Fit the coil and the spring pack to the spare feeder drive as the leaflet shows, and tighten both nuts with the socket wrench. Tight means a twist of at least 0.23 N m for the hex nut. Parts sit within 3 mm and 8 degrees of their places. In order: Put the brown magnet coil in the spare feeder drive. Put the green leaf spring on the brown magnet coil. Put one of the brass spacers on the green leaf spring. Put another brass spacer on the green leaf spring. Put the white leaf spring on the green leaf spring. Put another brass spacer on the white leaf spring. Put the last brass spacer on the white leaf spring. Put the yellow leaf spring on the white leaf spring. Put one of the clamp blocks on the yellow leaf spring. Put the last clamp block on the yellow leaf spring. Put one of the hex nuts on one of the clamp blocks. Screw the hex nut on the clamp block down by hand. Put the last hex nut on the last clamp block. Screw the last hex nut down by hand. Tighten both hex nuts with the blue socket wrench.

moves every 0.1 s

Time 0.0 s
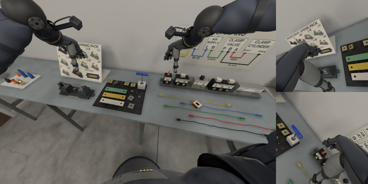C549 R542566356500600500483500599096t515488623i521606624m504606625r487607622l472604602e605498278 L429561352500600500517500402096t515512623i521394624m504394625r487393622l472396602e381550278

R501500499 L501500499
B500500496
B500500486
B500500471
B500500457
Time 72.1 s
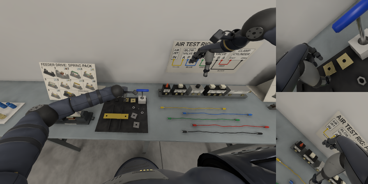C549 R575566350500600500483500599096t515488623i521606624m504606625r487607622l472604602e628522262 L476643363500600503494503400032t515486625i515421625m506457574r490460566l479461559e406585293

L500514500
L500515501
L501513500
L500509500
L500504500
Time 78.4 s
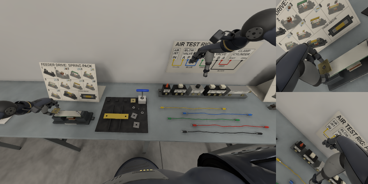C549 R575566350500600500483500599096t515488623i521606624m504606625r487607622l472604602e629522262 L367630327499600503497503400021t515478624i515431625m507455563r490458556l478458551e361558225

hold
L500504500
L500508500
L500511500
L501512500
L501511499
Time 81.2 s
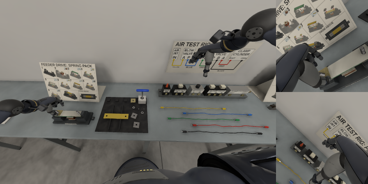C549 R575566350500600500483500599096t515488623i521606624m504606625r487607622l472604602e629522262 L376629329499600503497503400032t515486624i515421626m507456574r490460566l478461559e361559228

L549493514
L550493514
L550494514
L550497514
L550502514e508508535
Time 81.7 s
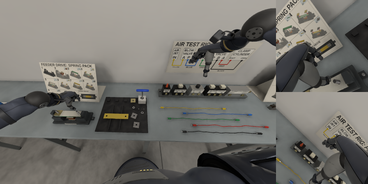C549 R575567350500600500483500599096t515488623i521606624m504606625r487607622l472604602e629522262 L400626336499600503498503400032t515486624i515421626m507456574r490460566l478461559e362563242

L550506514500499499500
L549507514
L549508514
L549508514
L550508514
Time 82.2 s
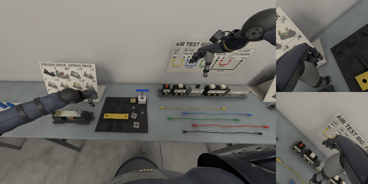C549 R575567350500600500483500599096t515488623i521606624m504606625r487607622l472604602e629522262 L426629343500600503499503400032t515486624i515421626m507456574r490460566l478461559e371570262

L550508514501499500500e527514539
L549508514e530512538
L549508514
L549508513
L549508513500499500500
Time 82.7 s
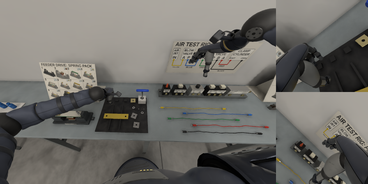C549 R575567350500600500483500599096t515488623i521606624m504606625r487607622l472604602e629522262 L456634352500600504500504400032t515486624i515421626m507456574r490460566l478461559e387578281

L549508514e540510530
L549508514e541507528
L549507514e543508524
L546508513e542508520
L541508511e539507516
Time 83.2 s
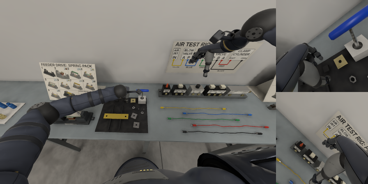C549 R575567350500600500483500599096t515488623i521606624m504606625r487607622l472604602e628522262 L482638359500600503501503400032t515486624i515421626m507456574r490460566l478461559e410583295

L527510507
L514511504
L504508501
hold
hold
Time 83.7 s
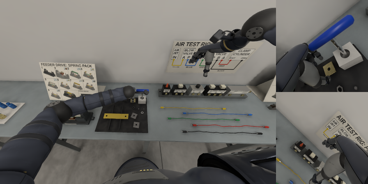C549 R575566350500600500483500599096t515488623i521606624m504606625r487607622l472604602e629522262 L490642361500600503501503400032t515486624i515421626m507456574r490460566l478461559e418585298

hold
L500505500500499500500
L499511501
L499515501
L500515501
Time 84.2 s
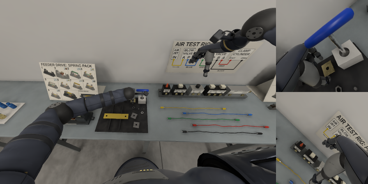C549 R575566350500600500483500599096t515488623i521606624m504606625r487607622l472604602e628522262 L490646361500600503502503400032t515486624i515421626m507456574r490460566l478461559e419587297

L500513500
L500509500
L500505500
hold
hold
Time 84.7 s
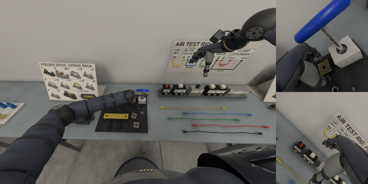C549 R575566350500600500483500599096t515488623i521606624m504606625r487607622l472604602e629522262 L490650362500600504502504400032t515486624i515421626m507456574r490460566l478461559e420590296

Lt501496500i500504500
Lt501495500i500505500
Lt500495500
Lt500495500i500506500
Lt500496500i500506500
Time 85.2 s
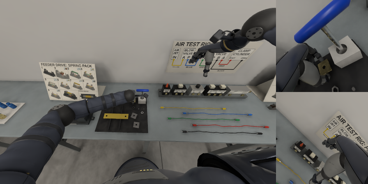C549 R575566350500600500483500599096t515488623i521606624m504606625r487607622l472604602e628522262 L490650362500600504502504400024t515481625i515426626m507456574r490460566l478461559e420590296

Lt500496500i500506500
Lt500500499i500501500
Lt500495499i500505499
Lt501491498i501509497m500500497r500500497l501500498
Lt500488498i501512497
Lm500500497l501499497
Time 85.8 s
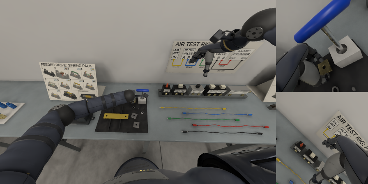C549 R575566350500600500483500599096t515488623i521606624m504606625r487607622l472604602e629522262 L490650362500600504502504400020t515479624i515431625m507456571r490460563l479461557e420590296

Lt501488498m500500497r500500497
Lm500500497l501500498
Lm500500497r500500497l500500498
hold
Lm500500497r500500497l500500498
hold
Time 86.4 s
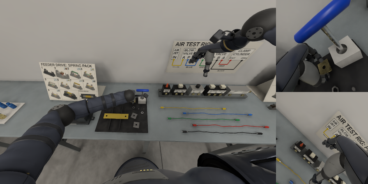C549 R575566350500600500483500599096t515488623i521606624m504606625r487607622l472604602e629522262 L490651362500600504502504400020t515479624i515430625m507456567r491460560l479460554e420590296

L500498499m500500497r499499497l500499498
L499492499
L496486498m500499498e493491502
L486483495m500499498r500499499l500499499e483489499
L475484490e472490493
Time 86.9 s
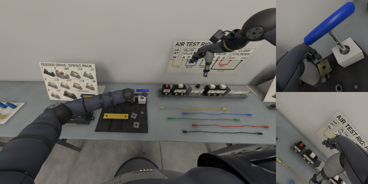C549 R575566350500600500483500599096t515488623i521606624m504606625r487607622l472604602e628522262 L489647361500600504502504400020t515479624i515430625m507455564r490459557l478459552e416587296

L464487485e462492486
L456488482500501499500r500498499e456491480
L452489481e454490476
L452488481e456488473
L452489480499501500500e458487470
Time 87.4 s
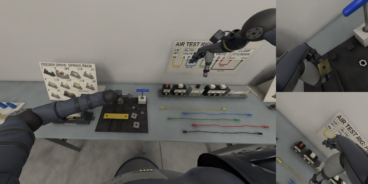C549 R575566350500600500483500599096t515488623i521606624m504606625r487607622l472604602e629522262 L465639351501600504501504400021t515479624i515430625m507455563r490457556l478458551e394582285

L452489480e460484468
L453489480
L452489480499501499500
L452489480
L452489480500501500500
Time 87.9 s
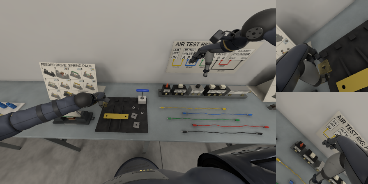C549 R575567350500600500483500599096t515488623i521606624m504606625r487607622l472604602e629522262 L439633341502600503499503400021t515479624i515430625m507455563r490457556l478458551e374574265

L452489481
L452489481
L453489481499501500500
L453489480
L455489482
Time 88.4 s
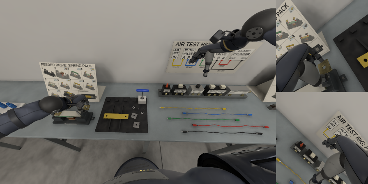C549 R575567350500600500483500599096t515488623i521606624m504606625r487607622l472604602e629522262 L416628331502600503498503400021t515479624i515430625m507455563r490457556l478458551e363564241

L460492484500501499500
L475500490
L489509495t500489498
hold
L499503500
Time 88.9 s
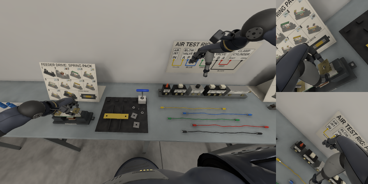C549 R575566350500600500483500599096t515488623i521606624m504606625r487607622l472604602e629522262 L401628325503600503497503400021t515479624i515430625m507455563r490457556l478458551e361561231

hold
hold
L501501500500499501500
L501502501
L501502501500500501500
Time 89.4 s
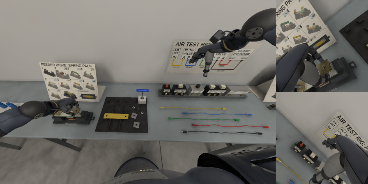C549 R575566350500600500483500599096t515488623i521606624m504606625r487607622l472604602e629522262 L401628326502600503498503400021t515479624i515430625m507455563r490457556l478458551e361561232

L500503500
L500503499
L500503499
L500502500
hold
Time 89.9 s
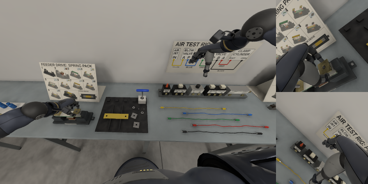C549 R575566350500600500483500599096t515488623i521606624m504606625r487607622l472604602e629522262 L401630326501600503497503400021t515479624i515430625m507455563r490457556l478458551e361562232

hold
hold
L500503500
L500508500
L500511500e500500503
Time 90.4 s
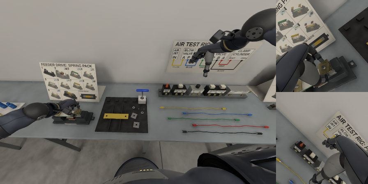C549 R575566350500600500483500599096t515488623i521606624m504606625r487607622l472604602e629522262 L401632326501600503498503400021t515479624i515430625m507455563r490457556l478458551e361562232

L500512499e501500505
L500510500
L501508500t500491499i501508499
L500504500t500497500i500503500
Lt500501500i500499500
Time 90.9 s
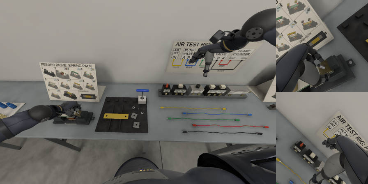C549 R575567350500600500483500599096t515488623i521606624m504606625r487607622l472604602e629522262 L401636326501600503497503400023t514480624i515429625m507455563r490457556l478458551e361563234

Lt500502500i500498500
Lt500504500i500497500
Lt500504500i500496500
Lt500505500i500493500m500501505r500502504l501502502
Lt501504500m500501506l501503503
Lt501502500m500500506r500502507l500502505
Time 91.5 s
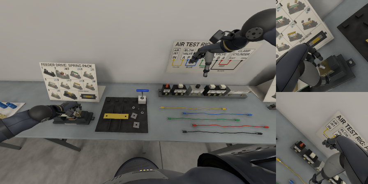C549 R575567350500600500483500599096t515488623i521606624m504606625r487607622l472604602e629522262 L401637326501600503497503400031t514485624i515421625m507456568r490459559l479461554e361563234

Lm499500506r500500504
Lm499500505r500500502l500500503
Lm500501504r500500502
Ll501500502
Lm500500501r500500502
Lr500500502l500500502
L500499500
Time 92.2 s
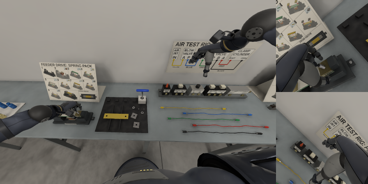C549 R575567350500600500483500599096t515488623i521606624m504606625r487607622l472604602e629522262 L401637326501600503497503400032t515486624i515421625m506456574r490459565l479461558e361563234

L500494500r500501501l500500501
L502488500r500501501
L510487500
L522490500
L536498501
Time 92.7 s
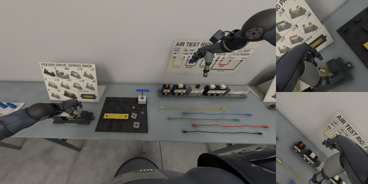C549 R575567350500600500483500599096t515488623i521606624m504606625r487607622l472604602e629522262 L406632326501600503497503400032t515486624i515421625m506456574r490460566l479461559e361562235

L545505502
L550508502
L550508501e512517536
L550508501
L551507501
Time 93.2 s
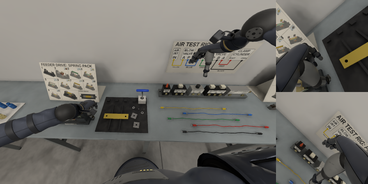C549 R575567350500600500483500599096t515488623i521606624m504606625r487607622l472604602e629522262 L431635326501600503498503400032t515486624i515421625m506456574r490460566l479461559e367571252

L551508501
L550508502501500501500e526522539
L547508501e528519537
L542507501
L527510501
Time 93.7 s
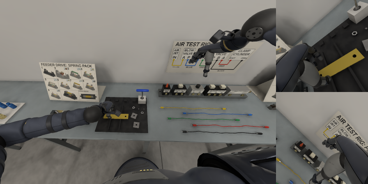C549 R575567350500600500483500599096t515488623i521606624m504606625r487607622l472604602e628522262 L457639327500600504498504400032t515486624i515421625m506456574r490460566l479461559e381583271

L513512500
L504509499
hold
hold
hold
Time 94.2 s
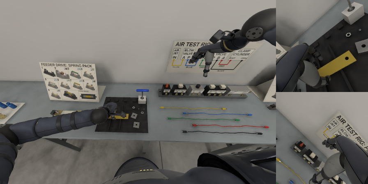C549 R575566350500600500483500599096t515488623i521606624m504606625r487607622l472604602e629522262 L461643327500600504498504400032t515486624i515421625m506456574r490460566l479461559e384586273

L499505501
L499510501
L499514501
L499515501
L499512500500501500500
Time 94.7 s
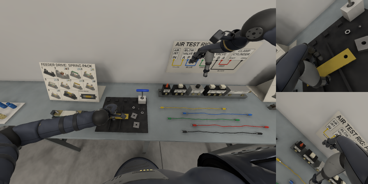C549 R575566350500600500483500599096t515488623i521606624m504606625r487607622l472604602e629522262 L460647328500600504497504400032t515486624i515421625m506456574r490460566l479461559e384588272

L500509500
L500505500
hold
hold
Lt500496500i500504500
Lt500495500i500505500
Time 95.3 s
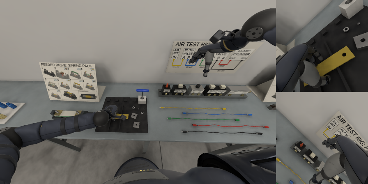C549 R575567350500600500483500599096t515488623i521606624m504606625r487607622l472604602e629522262 L460651328500600504497504400029t515484624i515423626m506456574r490460566l479461559e384589272

Lt500495500i500505500
Lt500496500i500506500
Lt500496500i500506500
Lt500496500i500506500
Lt500496500i500503500
Lt500497499i500505499
Lt500492498i501509498m500500498r500499498l500500498
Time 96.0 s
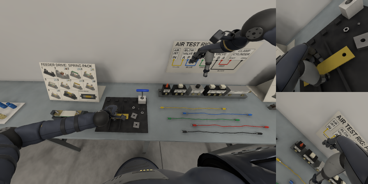C549 R575567350500600500483500599096t515488623i521606624m504606625r487607622l472604602e629522262 L460651328500600504497504400021t515479625i515429626m506456574r490460566l479461559e384589272

Lt501489498i502513497m500500497r500500497l501500497
Li502511497m500500497
Lt501488498i501512497m500500497r500500497l501499497
Lm500500497r500500497
Lm500500497l500500498
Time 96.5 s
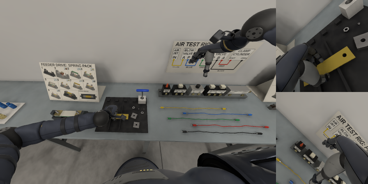C549 R575567350500600500483500599096t515488623i521606624m504606625r487607622l472604602e629522262 L460651328500600504497504400020t515479624i515431625m506456570r490460562l479461556e384589272

Lm500500497r500500497l500500498
hold
Lm500500497r500500497l500499498
L500499500
L499493500i502511498m500500497r499499498l500499498
L496486500
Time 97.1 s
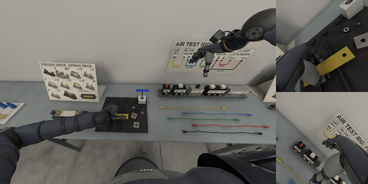C549 R575567350500600500483500599096t515488623i521606624m504606625r487607622l472604602e629522262 L460650328500600504497504400020t515479624i515431625m506456564r490460558l479460552e384589272

L488481500e489485497
L479479499m500499499r500499499l500499499e483480491
L468476499499500500500e477476482
L460475499e474474474
L457475499r500498499e474474469
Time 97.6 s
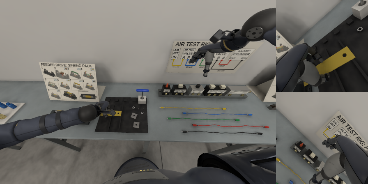C549 R575566350500600500483500599096t515488623i521606624m504606625r487607622l472604602e629522262 L447638327500600503497503400021t515479624i515431625m506455563r490458556l478458551e374578264

L457475498e476473467
L456476499
L454479499
L452485499
L451491499
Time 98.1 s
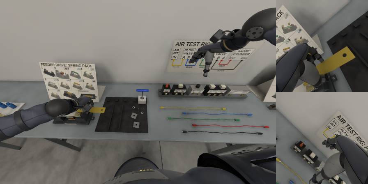C549 R575566350500600500483500599096t515488623i521606624m504606625r487607622l472604602e628522262 L423626327500600503497503400021t515479624i515431625m506455563r490457556l478458551e363565245

L450495499499499500500
L449497499
L450498499
L451499499
L453499499
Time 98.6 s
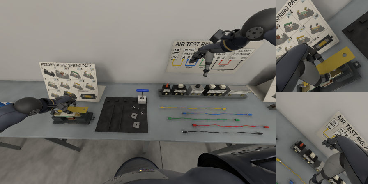C549 R575566350500600500483500599096t515488623i521606624m504606625r487607622l472604602e629522262 L396625326500600502497502400021t515479624i515431625m506455563r490457556l478458551e361559230

L459500499
L475505500
L490510500
L499508500
L500503500
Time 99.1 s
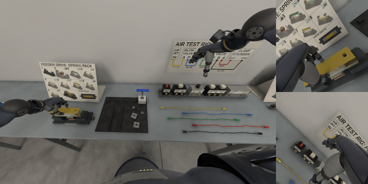C549 R575566350500600500483500599096t515488623i521606624m504606625r487607622l472604602e629522262 L384628326500600502497502400021t515479624i515431625m506455563r490457556l478458551e361558227

hold
hold
L500499499
L500499499501499500500
L500499500502499500500
L501500499
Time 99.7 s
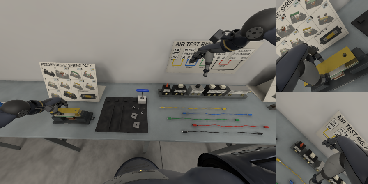C549 R575566350500600500483500599096t515488623i521606624m504606625r487607622l472604602e629522262 L384627326500600503498503400021t515479624i515431625m506455563r490457556l478458551e361558226

hold
L500500500
hold
hold
L501501500t502487497
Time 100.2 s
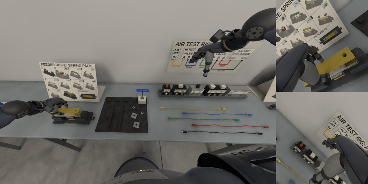C549 R575566350500600500483500599096t515488623i521606624m504606625r487607622l472604602e629522262 L384628326500600504498504400021t515479624i515431625m506455563r490457556l478458551e361558226

L501502500
L500503500
L500502500
L500502500500499500500
L500501500500498500500
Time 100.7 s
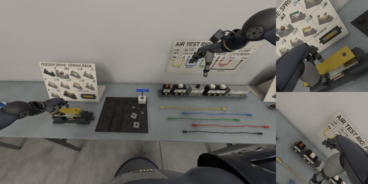C549 R575566350500600500483500599096t515488623i521606624m504606625r487607622l472604602e629522262 L384629326500600504499504400020t516478624i515430626m506455563r490457556l478458551e361559226

L500501500500500500500
L500502500500502500500
L500502500500501500500
L500502500500498500500
L500503500500499500500
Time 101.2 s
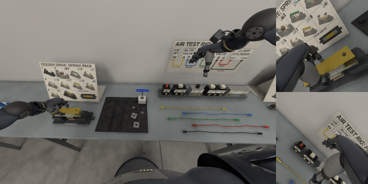C549 R575566350500600500483500599096t515488623i521606624m504606625r487607622l472604602e628522262 L384629327500600504500504400020t516478624i515430626m506455563r490457556l478458551e360559227

L500503500500502500500t500488498
hold
L499504499500500500500
hold
L500504500499499500500
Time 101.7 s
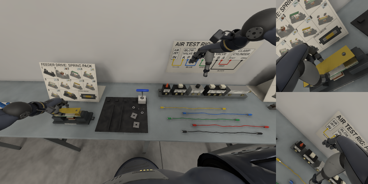C549 R575566350500600500483500599096t515488623i521606624m504606625r487607622l472604602e628522262 L384629326500600505498505400020t516478624i515430625m506455563r490457556l478458551e360559227

hold
hold
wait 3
L499500499
L499497498
L499498499
